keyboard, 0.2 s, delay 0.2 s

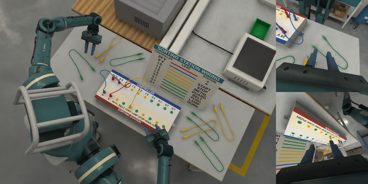R 82 1324 189, -24 77 59, -92 0 -38, 50. L -289 1394 667, -25 71 -66, -93 0 36, 31. Base. Camera 1511, 1 96 28, 100 -1 0

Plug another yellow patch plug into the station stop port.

L> d22 f19 w1 i1 e2 l1
